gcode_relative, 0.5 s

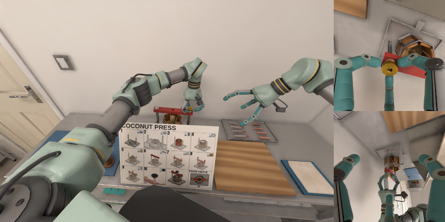R 630 -65 284, 0 56 -83, -86 42 28, 130, tips 0 -73 147, 63 36 147, -63 36 147. L 639 151 194, 0 0 -100, -92 39 0, 37, tips 0 26 133, 23 -13 132, -23 -13 133. Base. Head 26 40. Camera 105 37 638, 68 33 -65, 44 -90 0

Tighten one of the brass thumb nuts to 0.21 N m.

T1 G91 G1 X0.0 Y0.0 Z0.0 A0.0 B0.0 C0.0 S129.3
T2 G91 G1 X0.2 Y0.2 Z-0.5 A0.2 B-0.3 C-1.6 S27.1
T2 M100 (thumb) 0.0 -5.0 0.7
T2 M100 (index) -3.7 2.0 -0.1
T2 M100 (middle) 4.2 3.2 -0.1
